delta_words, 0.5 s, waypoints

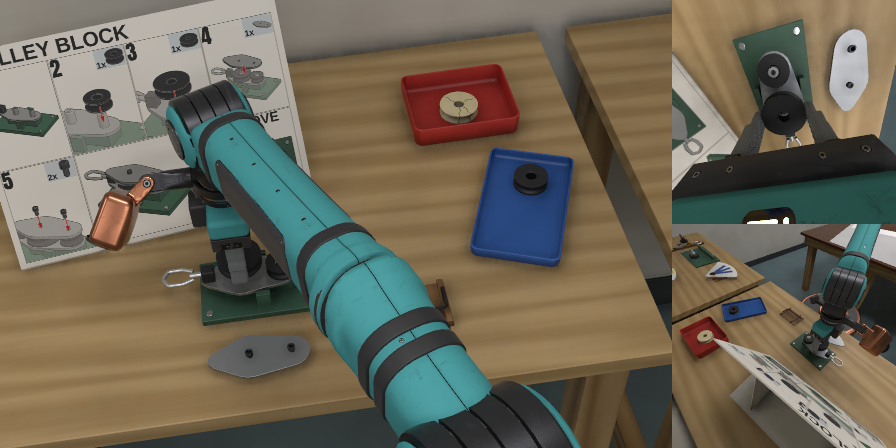R -186 963 830, 0 100 0, 13 0 -99, 55. Base. Camera 1877, -5 74 67, 100 6 0

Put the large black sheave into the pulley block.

R down 20 away 1 close 10 B500500500
